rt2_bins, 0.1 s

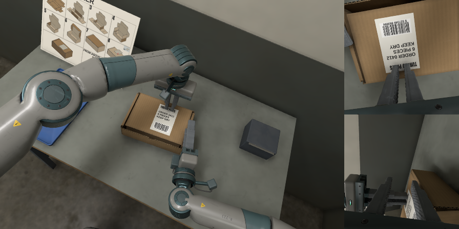R 635 -242 118, 99 4 -15, -15 -1 -99, 43. L 722 -156 87, 3 0 -100, 11 99 0, 13. Camera 266 -156 806, 51 -2 -86, 20 -97 14

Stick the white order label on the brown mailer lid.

0 126 116 132 128 128 130 150 128 128 128 128 128 128 230
